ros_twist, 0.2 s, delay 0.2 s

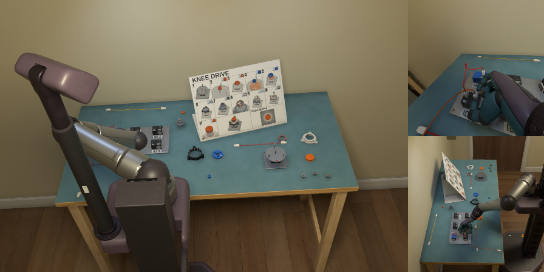R 518 268 37, 2 69 -72, 100 0 3, 15, tips 17 26 106, 17 68 108, 7 44 73, -10 41 63, -21 39 58. Base. Camera -791 -227 1429, 69 4 -72, -1 -100 -7

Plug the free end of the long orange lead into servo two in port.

twist: {linear: {x: 0.000, y: -0.008, z: 0.008}, angular: {x: 0.00, y: 0.00, z: 0.00}}
gripper: {position: 0.016}
thumb: {thumb_x: 0.000, thumb_y: 0.005, thumb_z: -0.003}
index: {index_x: 0.000, index_y: -0.005, index_z: -0.002}
middle: {middle_x: 0.000, middle_y: 0.000, middle_z: 0.000}
ring: {ring_x: 0.000, ring_y: -0.006, ring_z: 0.001}
little: {little_x: -0.001, little_y: -0.002, little_z: -0.006}
cmd_vel: {linear: {x: 0.000, y: 0.000}, angular: {z: 0.00}}
